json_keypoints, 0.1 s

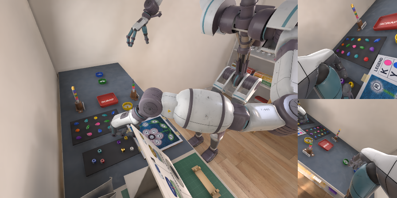R 484 -497 262, 0 0 -100, 100 0 0, 119, tips 21 -13 152, 30 130 154, 6 130 155. L 878 39 30, 0 0 -100, -79 61 0, 7, tips 24 -38 134, 26 -78 135, 8 -54 93. Base. Camera 1036 446 557, -46 -66 -59, -83 55 3
{"right": {"points": [483.7, -497.0, 381.7, 414.2, -496.9, 261.7, 553.2, -497.0, 261.7], "thumb": [21.3, -13.5, 151.9], "index": [30.0, 129.6, 153.6], "middle": [5.7, 130.2, 154.5]}, "left": {"points": [878.3, 38.7, 149.5, 867.5, 47.2, 29.5, 889.1, 30.5, 29.5], "thumb": [23.8, -38.2, 133.6], "index": [26.4, -77.6, 135.1], "middle": [8.4, -54.1, 92.9]}, "base": [0.0, 0.0, 0.000]}

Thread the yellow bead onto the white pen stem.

{"right": {"points": [483.5, -497.2, 381.5, 414.0, -497.1, 261.5, 553.0, -497.1, 261.5]}, "left": {"points": [877.3, 39.3, 134.5, 866.4, 47.8, 14.5, 888.5, 30.9, 14.5], "thumb": [23.9, -37.5, 133.7], "index": [26.4, -77.6, 135.0], "middle": [8.4, -54.2, 93.1]}, "base": [0.1, 0.2, 0.000]}
